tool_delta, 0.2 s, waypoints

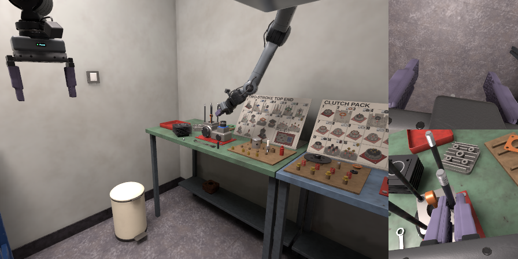R 151 242 1306, -46 57 68, 83 0 55, 10. L -352 41 506, 0 100 0, 72 0 69, 94. Base. Camera 403, 0 25 97, 100 1 0

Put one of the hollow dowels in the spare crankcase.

R480500514500500500496 L500500500500500500500 B500500500
